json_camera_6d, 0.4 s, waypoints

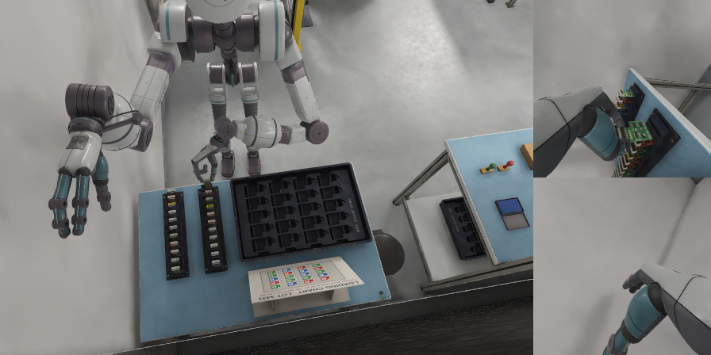R -356 75 700, 3 98 22, 4 21 -98, 119, tips 21 -14 152, 30 130 154, 6 130 154. L -272 3 1569, 10 93 35, 99 -14 7, 11, tips 21 -36 153, 23 -82 154, 9 -54 84. Base. Camera 1582, 2 -40 -92
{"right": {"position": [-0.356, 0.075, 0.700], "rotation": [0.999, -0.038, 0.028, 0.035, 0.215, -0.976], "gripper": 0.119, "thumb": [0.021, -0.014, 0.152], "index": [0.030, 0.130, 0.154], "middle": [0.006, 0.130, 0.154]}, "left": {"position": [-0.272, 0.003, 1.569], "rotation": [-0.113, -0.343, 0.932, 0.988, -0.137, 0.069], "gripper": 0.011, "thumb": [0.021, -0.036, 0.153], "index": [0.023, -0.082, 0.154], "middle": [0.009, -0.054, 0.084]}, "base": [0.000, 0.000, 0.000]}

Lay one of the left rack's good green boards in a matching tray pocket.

{"right": {"position": [-0.357, 0.075, 0.700], "rotation": [0.999, -0.038, 0.030, 0.038, 0.227, -0.973], "gripper": 0.119, "thumb": [0.021, -0.014, 0.152], "index": [0.030, 0.130, 0.154], "middle": [0.006, 0.130, 0.155]}, "left": {"position": [-0.227, -0.019, 1.502], "rotation": [-0.209, -0.380, 0.901, 0.973, -0.178, 0.150], "gripper": 0.000, "thumb": [0.023, -0.053, 0.148], "index": [0.026, -0.065, 0.149], "middle": [0.009, -0.055, 0.080]}, "base": [0.000, 0.000, 0.000]}
